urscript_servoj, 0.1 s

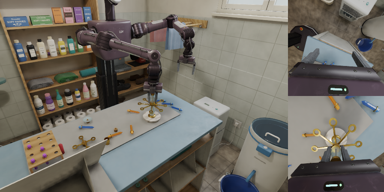R joints 96 1 -115 54 -73 20 11, 590 -34 958, -1 0 -100, 73 68 0, 31. L joints 121 60 -128 93 -78 14 49, 490 390 1024, 0 0 -100, 94 34 0, 110. Torso joints 787. Base. Camera 1290 -660 1521, -68 54 -49, 62 79 1
servoj([1.6757, 0.0246, -2.0068, 0.9345, -1.2766, 0.3448, 0.1877]) # right
rq_move(182) # right
servoj([2.1064, 1.0540, -2.2400, 1.6198, -1.3612, 0.2416, 0.8544]) # left
rq_move(0) # left
set_torso([0.787])
set_base([0.000, 0.000, 0.0000])

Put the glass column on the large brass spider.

servoj([1.6576, 0.0218, -1.9897, 0.9192, -1.2859, 0.3181, 0.6901]) # right
rq_move(206) # right
servoj([2.0984, 1.0537, -2.2418, 1.6193, -1.3529, 0.2383, 0.8559]) # left
set_torso([0.791])
set_base([0.000, 0.000, 0.0003])
